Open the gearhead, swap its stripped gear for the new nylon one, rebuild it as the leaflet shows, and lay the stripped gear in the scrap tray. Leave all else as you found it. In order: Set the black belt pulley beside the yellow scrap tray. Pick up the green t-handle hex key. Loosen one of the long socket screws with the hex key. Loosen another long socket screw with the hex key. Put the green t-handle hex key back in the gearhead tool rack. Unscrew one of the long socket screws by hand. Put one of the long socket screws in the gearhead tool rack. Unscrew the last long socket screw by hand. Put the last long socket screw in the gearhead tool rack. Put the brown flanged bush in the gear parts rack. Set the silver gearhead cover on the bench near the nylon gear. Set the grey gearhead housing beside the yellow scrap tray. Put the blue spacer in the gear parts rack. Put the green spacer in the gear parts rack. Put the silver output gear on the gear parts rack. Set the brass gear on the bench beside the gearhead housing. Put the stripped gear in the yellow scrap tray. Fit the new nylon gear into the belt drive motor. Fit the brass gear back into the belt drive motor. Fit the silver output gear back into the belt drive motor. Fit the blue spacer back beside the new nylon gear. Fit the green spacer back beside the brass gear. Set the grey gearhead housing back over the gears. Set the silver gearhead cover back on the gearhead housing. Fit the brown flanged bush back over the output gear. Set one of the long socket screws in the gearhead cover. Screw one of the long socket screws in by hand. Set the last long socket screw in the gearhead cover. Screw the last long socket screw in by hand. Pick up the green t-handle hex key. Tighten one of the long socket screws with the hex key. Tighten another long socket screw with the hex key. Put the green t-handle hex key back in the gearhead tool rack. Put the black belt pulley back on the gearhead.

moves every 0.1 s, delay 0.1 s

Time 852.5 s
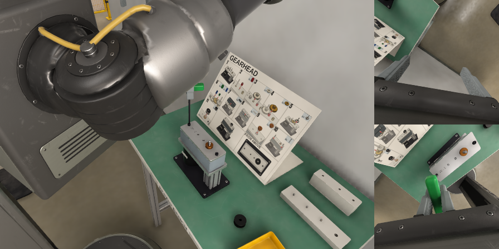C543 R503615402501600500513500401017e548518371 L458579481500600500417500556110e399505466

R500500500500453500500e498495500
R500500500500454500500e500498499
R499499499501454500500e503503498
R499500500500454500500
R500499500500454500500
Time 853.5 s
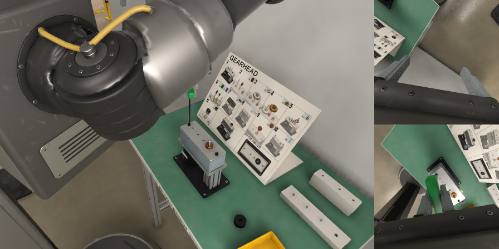C543 R503615402500600501598500517017e548517371 L458579481500600500417500556110e399505466

R499499499500472500500e500498500
R500500500500488500500
R500500500
R500500500
hold
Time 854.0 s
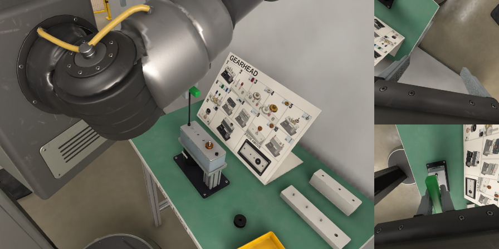C543 R503615402499600501583500555017e548516371 L458579481500600500417500556110e399505466

hold
hold
hold
hold
R499500500
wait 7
R500501499
R500502499
R500503500
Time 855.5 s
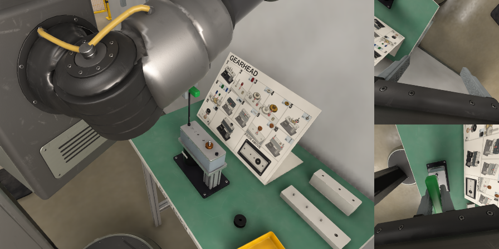C543 R503615402499600501583500555017e548517371 L458579481500600500417500556110e399505466

R500502500
R500502500
R500502499
R500503499
hold
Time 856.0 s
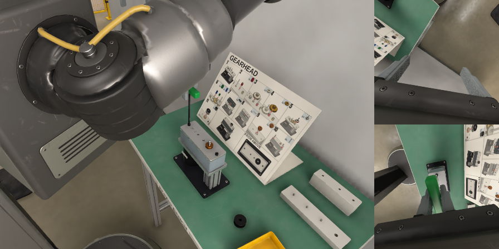C543 R503616402499600501583500555017e548517371 L458579481500600500417500556110e399505466

R500502500
hold
hold
R501500500
hold
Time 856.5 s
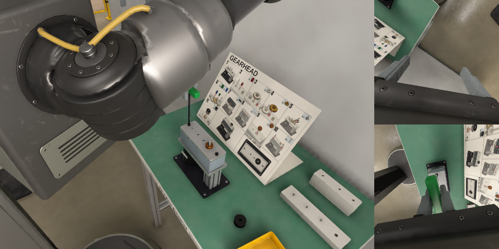C543 R503616402499600501583500555017e548517371 L458579481500600500417500556110e399505466

hold
R500500500
hold
hold
R500501500
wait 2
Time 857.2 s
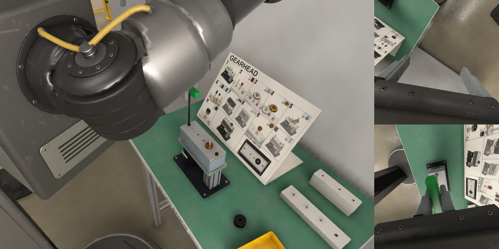C543 R503616402499600501583500555017e548517371 L458579481500600500417500556110e399505466

R500502500500502500500
R500502500500505500500
R500502500500508500500
R500501500500509500500
R500501500500509500500
R500502499501509500500
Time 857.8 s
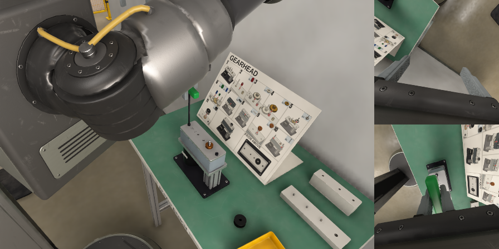C543 R503616402500600501588500548017e548518371 L458579481500600500417500556110e399505466

R500502499501509500500
R500501500500509500500
R500501500500509500500
R500501500500509500500
R500502500500509500500
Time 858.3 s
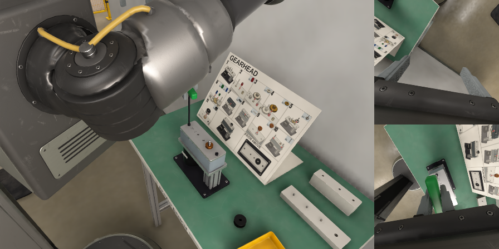C543 R503616402500600501594500533017e548518371 L458579481500600500417500556110e399505466

R500501500500509500500
R500501500500509500500
R500500500500509500500
R500501500500509500500
R500501500500508500500
